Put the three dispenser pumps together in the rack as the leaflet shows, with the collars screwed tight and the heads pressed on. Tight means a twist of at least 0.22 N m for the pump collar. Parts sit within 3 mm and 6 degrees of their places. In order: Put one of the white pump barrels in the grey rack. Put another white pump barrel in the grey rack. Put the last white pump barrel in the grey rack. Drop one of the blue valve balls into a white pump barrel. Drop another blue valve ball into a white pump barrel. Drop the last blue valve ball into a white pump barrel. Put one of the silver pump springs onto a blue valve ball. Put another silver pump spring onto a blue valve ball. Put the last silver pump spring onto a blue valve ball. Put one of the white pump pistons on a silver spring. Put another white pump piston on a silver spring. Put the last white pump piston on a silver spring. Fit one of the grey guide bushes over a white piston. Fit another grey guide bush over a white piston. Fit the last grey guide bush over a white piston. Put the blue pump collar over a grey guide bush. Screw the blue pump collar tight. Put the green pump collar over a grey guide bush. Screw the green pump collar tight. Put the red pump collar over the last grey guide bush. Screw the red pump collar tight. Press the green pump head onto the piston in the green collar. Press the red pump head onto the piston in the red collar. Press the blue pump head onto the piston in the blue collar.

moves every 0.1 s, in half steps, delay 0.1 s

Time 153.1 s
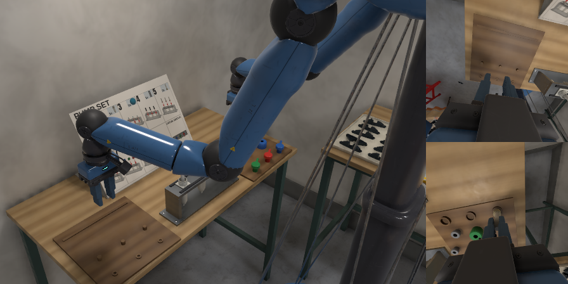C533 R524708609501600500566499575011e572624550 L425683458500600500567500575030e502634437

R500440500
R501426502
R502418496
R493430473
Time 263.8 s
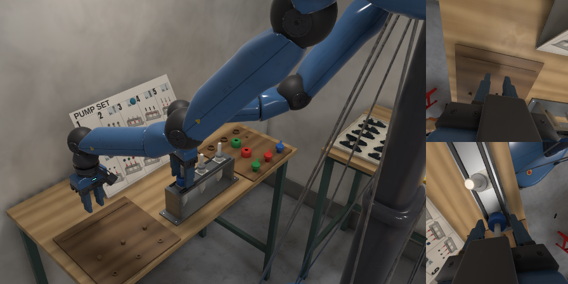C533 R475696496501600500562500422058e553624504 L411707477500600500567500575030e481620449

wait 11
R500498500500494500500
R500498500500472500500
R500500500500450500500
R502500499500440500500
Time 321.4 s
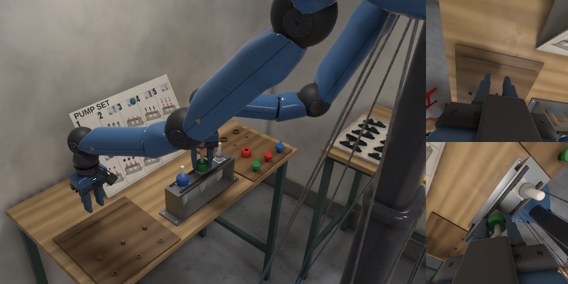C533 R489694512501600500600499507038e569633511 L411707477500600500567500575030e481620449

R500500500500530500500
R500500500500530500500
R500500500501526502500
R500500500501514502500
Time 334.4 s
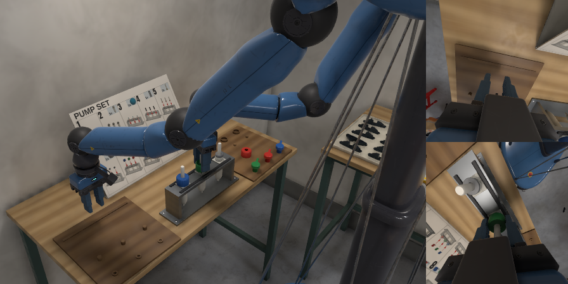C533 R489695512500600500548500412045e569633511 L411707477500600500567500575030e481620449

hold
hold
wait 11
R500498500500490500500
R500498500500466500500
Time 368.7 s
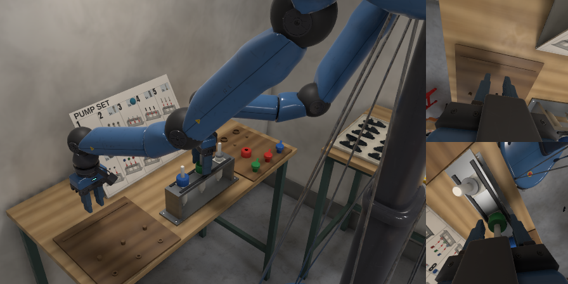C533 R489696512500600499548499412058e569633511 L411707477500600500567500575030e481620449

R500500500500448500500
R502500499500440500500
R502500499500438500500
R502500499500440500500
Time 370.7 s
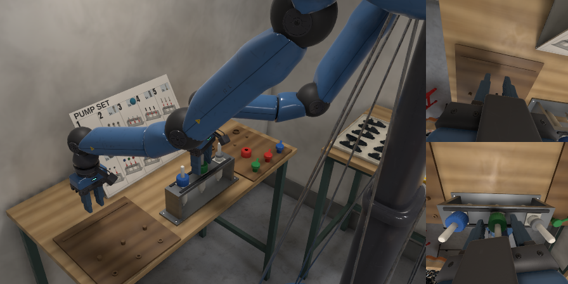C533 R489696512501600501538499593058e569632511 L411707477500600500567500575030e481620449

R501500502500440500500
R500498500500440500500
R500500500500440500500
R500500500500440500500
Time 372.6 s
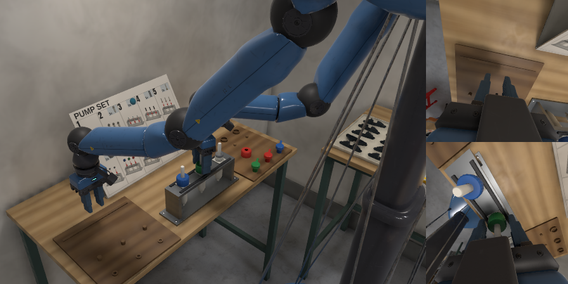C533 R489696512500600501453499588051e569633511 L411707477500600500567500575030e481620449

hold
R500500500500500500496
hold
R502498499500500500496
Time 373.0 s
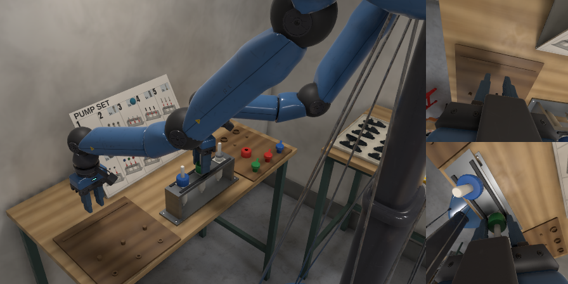C533 R489696512500600501453499588043e569633511 L411707477500600500567500575030e481620449

hold
R500500500500500500496
hold
hold
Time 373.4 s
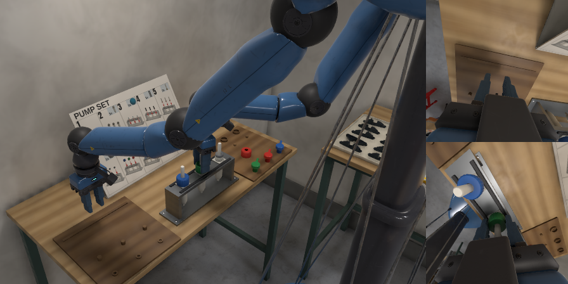C533 R489696512500600501453499588038e569633510 L411707477500600500567500575030e481620449

hold
R501500502500500500496
hold
hold
R500500500
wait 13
R500500500500512500500
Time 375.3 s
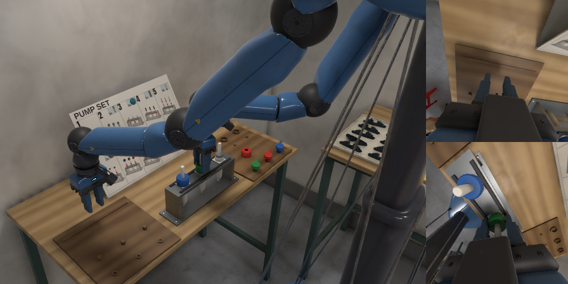C533 R489696512500600501453499588038e569633511 L411707477500600500567500575030e481620449

R500500500500544500500
R500500500500568500500
R500500500500576500500
R500500500500578500500
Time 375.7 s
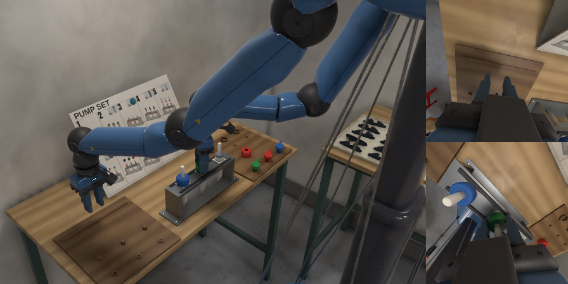C533 R489696512501600501488499599038e569633511 L411707477500600500567500575030e481620449

R500500500500578500500
R500500500501578502500
R502500499501578502500
R502500499500578500500
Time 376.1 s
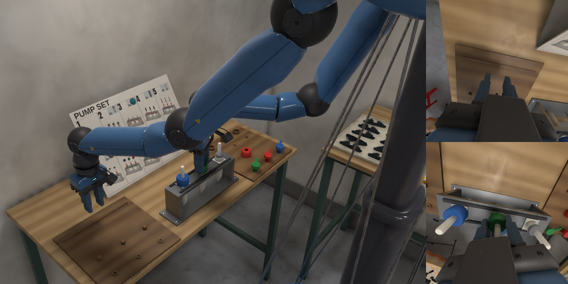C533 R489696512501600501546499589038e569633511 L411707477500600500567500575030e481620449

R500500500500578500500
R500500500500578500500
R502500499500578500500
R502500499500580500500
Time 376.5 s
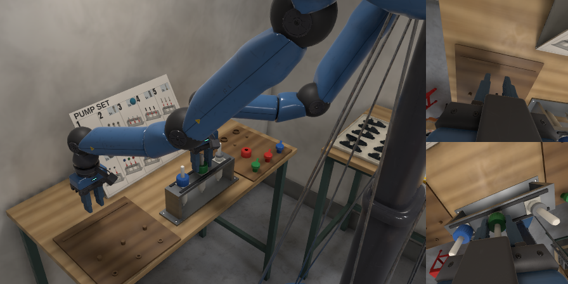C533 R489696512501600500588499548038e569633511 L411707477500600500567500575030e481620449

R500500500500580500500
R500500500500578500500
R502500499500578500500
R502500499500578500500
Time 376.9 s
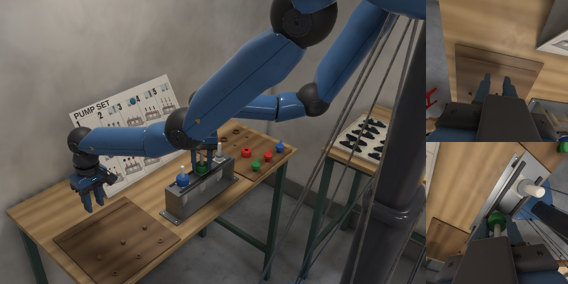C533 R489696512501600500599499489038e569633511 L411707477500600500567500575030e481620449

R500500500500578500500
R500500500500578500500
R500500500500578500500
R500500500500578500500
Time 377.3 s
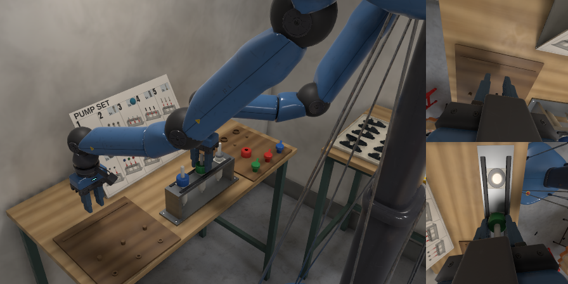C533 R489696512501600499576499435038e569633511 L411707477500600500567500575030e481620449

R500500500500566500500
R500500500500534500500
R500500500500510500500
hold
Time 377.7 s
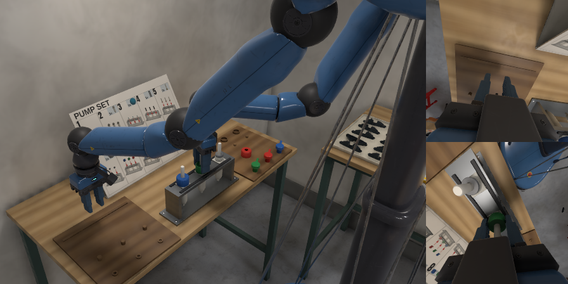C533 R489696512500600499547499412038e569633511 L411707477500600500567500575030e481620449

hold
R500500500500500500520
hold
hold
hold
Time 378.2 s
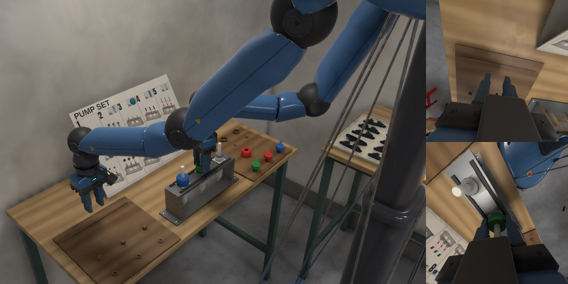C533 R489696512500600499546499411049e569633511 L411707477500600500567500575030e481620449

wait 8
R502500499
hold
hold
R500500500500500500496
hold
hold
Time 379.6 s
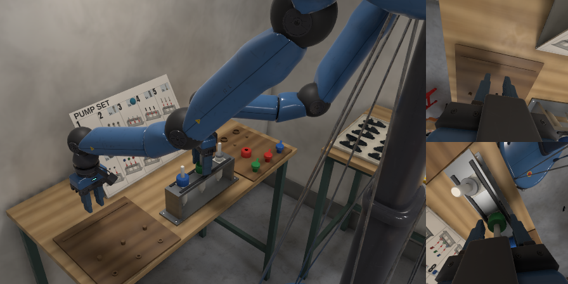C533 R489696512500600499547499411058e569633511 L411707477500600500567500575030e481620449

hold
R500498500501500502496
hold
R502500499500500500496
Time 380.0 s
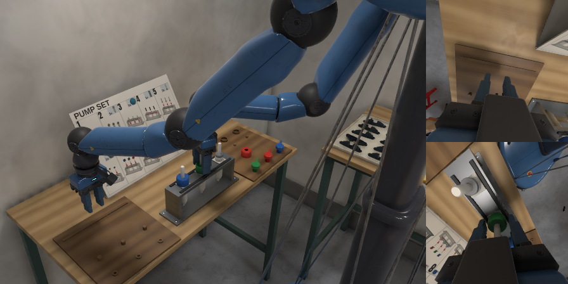C533 R489696512500600499547499411050e569633511 L411707477500600500567500575030e481620449

hold
R500500500500500500496
hold
R500500500500500500496
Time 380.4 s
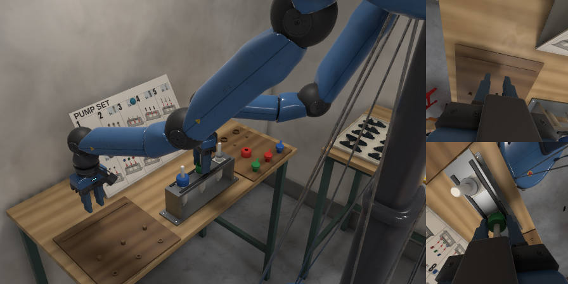C533 R489696512500600499547499411042e569633511 L411707477500600500567500575030e481620449

hold
R502498499500500500496
hold
hold
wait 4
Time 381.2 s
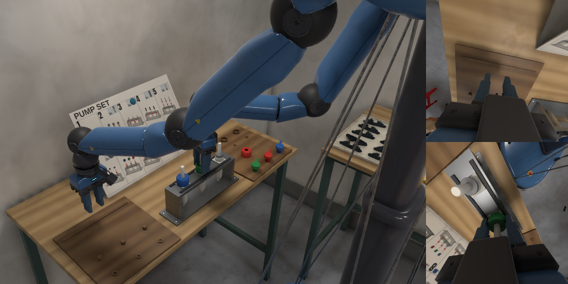C533 R489696512500600499547499412038e569633511 L411707477500600500567500575030e481620449

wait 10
R500500500500500500520
hold
hold
hold
R500498500
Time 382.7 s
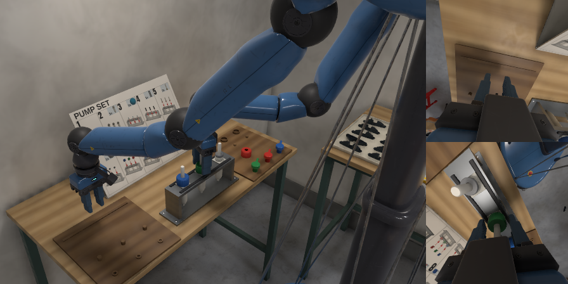C533 R489696512500600499547499412058e569633511 L411707477500600500567500575030e481620449

hold
hold
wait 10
R502500499500490500500
R502500499500466500500
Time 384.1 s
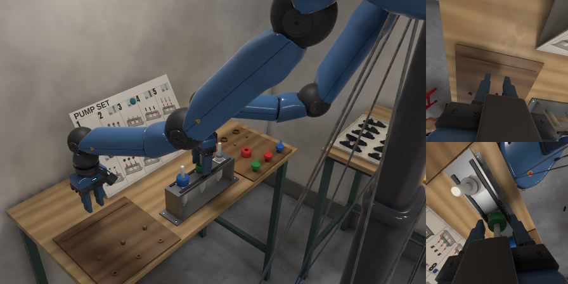C533 R489696512500600499549499413058e569633511 L411707477500600500567500575030e481620449

R500500500500448500500
R500500500500440500500
R500498500500440500500
R500498500500440500500
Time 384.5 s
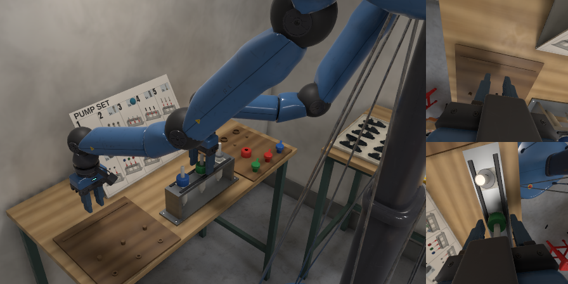C533 R489696512500600499581499441058e569633511 L411707477500600500567500575030e481620449

R500500500498440501500
R500500500498440501500
R501500502500440500500
R501498502500440500500
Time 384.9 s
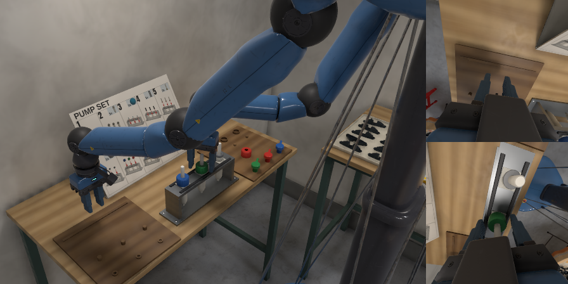C533 R489696512500600499599499484058e569633511 L411707477500600500567500575030e481620449

R502498499500440500500
R502500499500438500500
R500500500500438500500
R500500500501440502500
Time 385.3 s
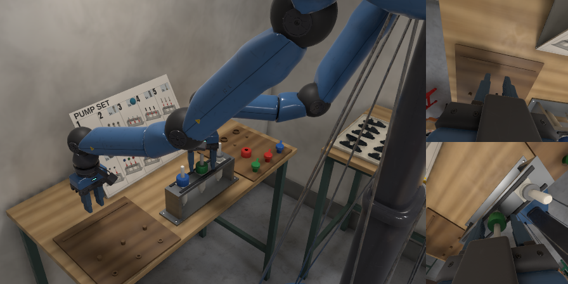C533 R489696512501600499595500530058e569633511 L411707477500600500567500575030e481620449

R500500500501440502500
R500500500500440500500
R500498500499440498500
R500498500500440500500
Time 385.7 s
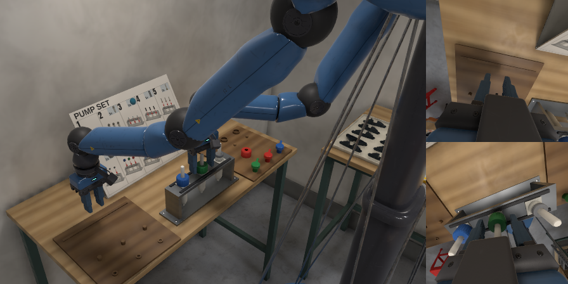C533 R489696512501600499572500570058e569633511 L411707477500600500567500575030e481620449

R500500500498440501500
R502500499498440501500
R500498500500440500500
R500498500500440500500
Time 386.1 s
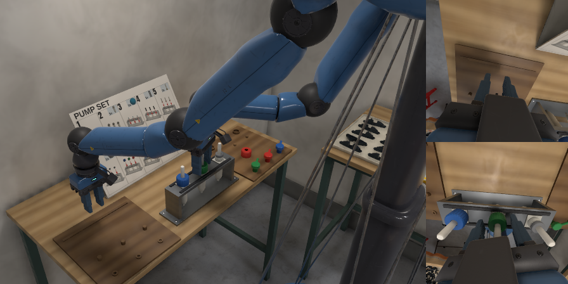C533 R489696512501600499533501594058e569633511 L411707477500600500567500575030e481620449

R500500500500440500500
R500500500500440500500
R500500500501438502500
R500500500501438502500
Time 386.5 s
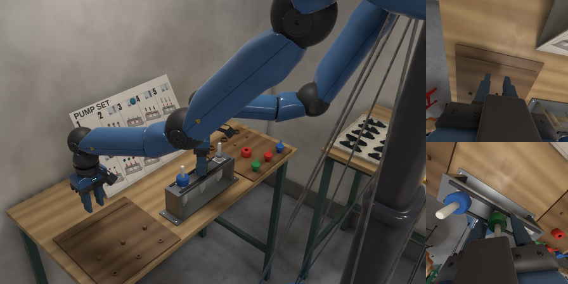C533 R489696512501600500487500599058e569633511 L411707477500600500567500575030e481620449

R502498499500440500500
R502498499500450500500
R500500500500474500500
hold
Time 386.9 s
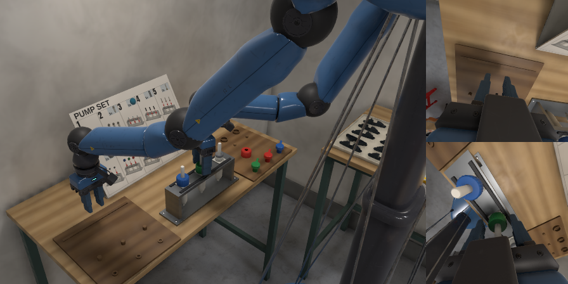C533 R489696512501600500454500589058e569633511 L411707477500600500567500575030e481620449

hold
R500498500500500500500
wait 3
R501500502500500500496
hold
hold
